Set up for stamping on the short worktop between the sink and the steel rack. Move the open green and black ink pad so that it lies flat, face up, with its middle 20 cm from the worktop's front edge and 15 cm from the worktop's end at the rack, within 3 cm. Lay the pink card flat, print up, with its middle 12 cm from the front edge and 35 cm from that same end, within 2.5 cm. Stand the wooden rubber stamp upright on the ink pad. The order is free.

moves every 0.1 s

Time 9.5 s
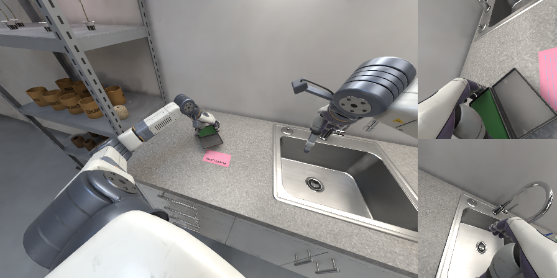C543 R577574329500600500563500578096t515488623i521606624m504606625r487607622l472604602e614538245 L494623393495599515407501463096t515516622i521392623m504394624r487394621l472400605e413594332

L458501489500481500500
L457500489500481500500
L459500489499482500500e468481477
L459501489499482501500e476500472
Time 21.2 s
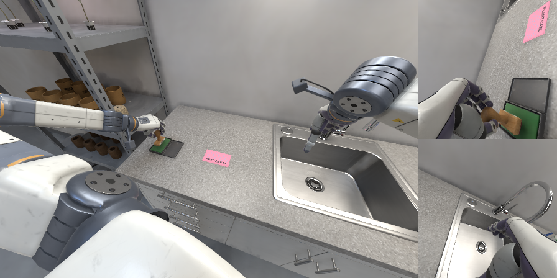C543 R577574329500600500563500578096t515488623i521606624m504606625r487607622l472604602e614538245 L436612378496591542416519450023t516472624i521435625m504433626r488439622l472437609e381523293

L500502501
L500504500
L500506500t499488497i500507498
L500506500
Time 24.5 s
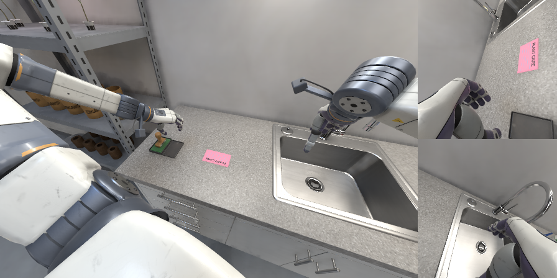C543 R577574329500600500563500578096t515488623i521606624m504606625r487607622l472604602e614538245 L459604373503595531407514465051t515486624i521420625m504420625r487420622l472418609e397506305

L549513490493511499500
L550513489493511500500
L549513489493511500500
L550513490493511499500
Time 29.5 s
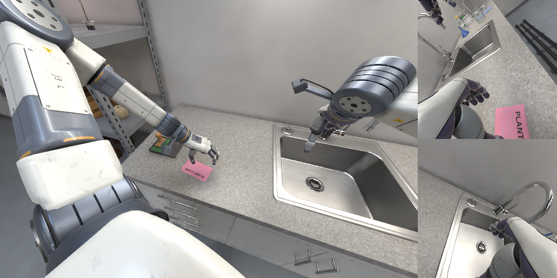C543 R577574329500600500563500578096t515488623i521606624m504606625r487607622l472604602e614538245 L493617342510599500401510507072t516498625i521411625m503411625r487410622l473410609e417507328

L498459494
L497464493
L497471493e502477473
L497476493e497485477
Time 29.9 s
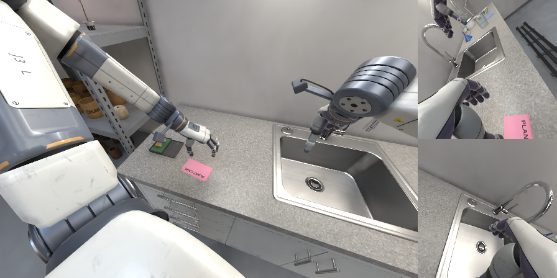C543 R577574329500600500563500578096t515488623i521606624m504606625r487607622l472604602e614538245 L492602339510599500401510507070t515496625i521411625m503411625r487410622l473412609e420493316

L498484494e496491484
L499493497e499496493
Le500500499
hold
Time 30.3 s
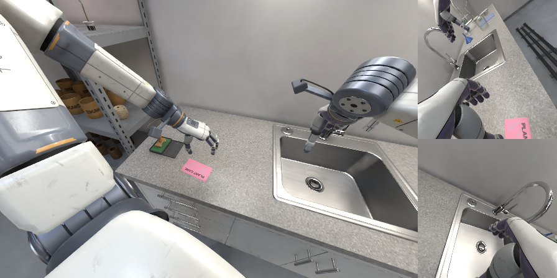C543 R577574329500600500563500578096t515488623i521606624m504606625r487607622l472604602e614538246 L491598337510599500401510507070t515496625i521411625m503411625r487410622l473412609e419491311

hold
hold
hold
hold
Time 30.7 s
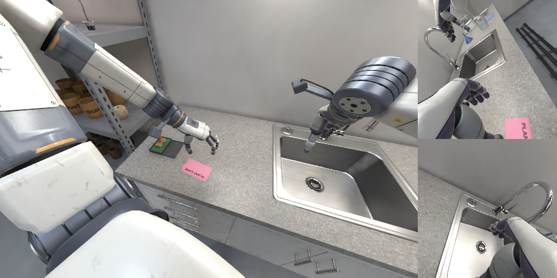C543 R577574329500600500563500578096t515488623i521606624m504606625r487607622l472604602e614538245 L491598337510599500401510507070t515496625i521411625m503411625r487410622l473412609e419491311

hold
hold
hold
hold
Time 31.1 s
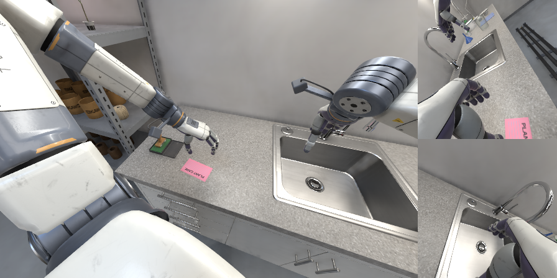C543 R577574329500600500563500578096t515488623i521606624m504606625r487607622l472604602e614538245 L491598337510599500401510507070t515496625i521411625m503411625r487410622l473412609e419491311

hold
hold
hold
hold
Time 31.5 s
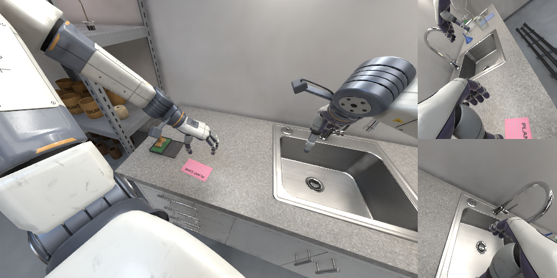C543 R577574329500600500563500578096t515488623i521606624m504606625r487607622l472604602e614538245 L491598337510599500401510507070t515496625i521411625m503411625r487410622l473412609e419491311

done
